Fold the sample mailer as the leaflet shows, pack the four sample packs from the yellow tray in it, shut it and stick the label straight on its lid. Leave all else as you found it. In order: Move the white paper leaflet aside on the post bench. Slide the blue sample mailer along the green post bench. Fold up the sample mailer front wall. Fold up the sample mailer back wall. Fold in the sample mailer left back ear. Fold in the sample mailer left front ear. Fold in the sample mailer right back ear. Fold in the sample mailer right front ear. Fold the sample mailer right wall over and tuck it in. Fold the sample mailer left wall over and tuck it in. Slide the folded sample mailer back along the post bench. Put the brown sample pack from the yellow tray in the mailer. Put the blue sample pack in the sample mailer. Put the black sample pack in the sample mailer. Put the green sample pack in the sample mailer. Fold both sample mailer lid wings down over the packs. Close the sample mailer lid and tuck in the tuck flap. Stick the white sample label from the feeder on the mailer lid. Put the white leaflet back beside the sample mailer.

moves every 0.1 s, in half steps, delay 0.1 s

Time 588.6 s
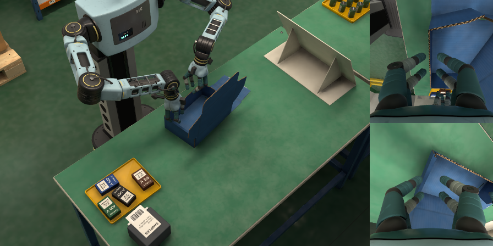C553 R484897564510599502521496598031t519476631i519524631m481524631r481476631e408824536 L504900605474593474577504436020t519518631i519482631m481482631r481518631e532858693

R491496521501464492500 L532480525506472532500
R493496519501464492500 L534484524506472532500
R492496518501464492500e489496496 L534484524506472532500
R492496518499464493500 L534484524505472530500
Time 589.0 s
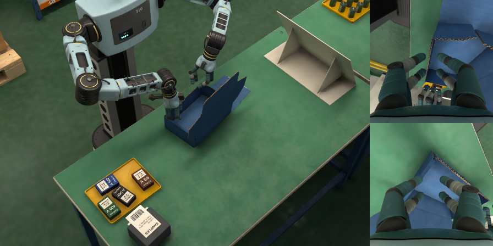C553 R483896567514599504499496600031t519476631i519524631m481524631r481476631e406824535 L509897609462588472584521450020t519518631i519482631m481482631r481518631e533853700

R493496519499464493500 L534484524505472530500
R493498519499462493500 L534484524506472529500
R493498519501462492500 L535484523506472529500
R493496516501462492500 L535490520506472532500
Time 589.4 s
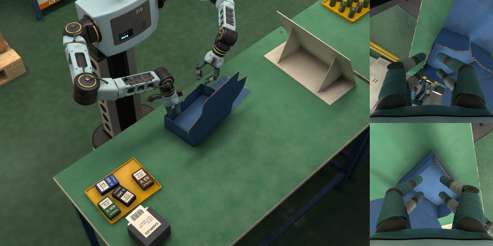C553 R482896570517598507477497597031t519476631i519524631m481524631r481476631e404824535 L515894613452581467586537465020t519518631i519482631m481482631r481518631e533848706

R492496518501464492500 L536494517506470532500
R492496518501464492500 L536500514506470532500
R492496518501464492500 L537504513505472530500
R493498519501464492500 L537506513505472530500
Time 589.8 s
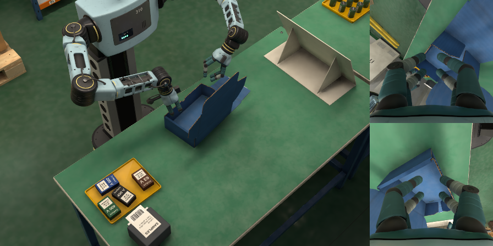C553 R481895573520597512457498590031t519476631i519524631m481524631r481476631e402825534 L522894616443572461582554482020t519518631i519482631m481482631r481518631e532846710

R493502519499464493500 L539506512505472530500
R494508524499464493500e501502502 L536506511505470530500
R496512527499462493500 L536506511505472530500e495502504
R498514528499462490500e507506502 L536506514508472530500
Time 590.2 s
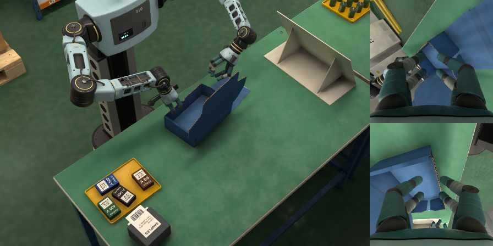C553 R480896577521596516438501579031t519476631i519524631m481524631r481476631e402825534 L528894617438563452572569496020t519518631i519482631m481482631r481518631e531845711

R498518528501464492500 L536506514508472530500
R501524526499472493500 L536502514506470532500
R504534523500482494500 L536506514505470530500
R508546519500490497500 L536510514505472530500
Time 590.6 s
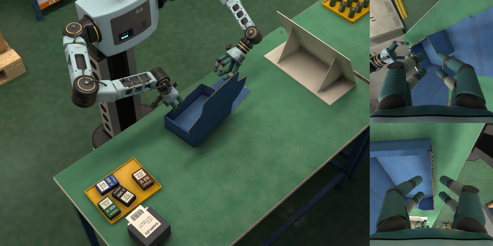C553 R481900581522596519425504566031t519476631i519524631m481524631r481476631e404828535 L535895620436553444558581510020t519518631i519482631m481482631r481518631e530846712

R510554515 L536514514505472530500
R510558512 L539522514505472530500
R509554513 L543534516506470529500
R505536509 L545542519506470529500
